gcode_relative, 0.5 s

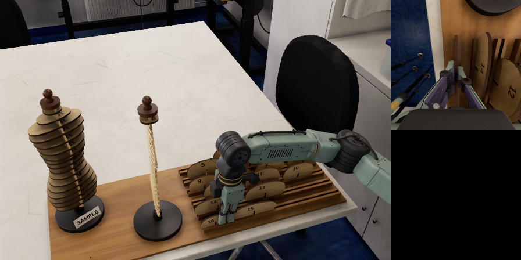R 258 589 47, -2 3 -100, 85 52 0, 4. Base. Camera -487 493 950, 76 18 -62, 23 -97 0

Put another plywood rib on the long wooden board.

G91 G1 X0.0 Y0.0 Z0.0 A0.0 B0.0 C0.0 S32.0
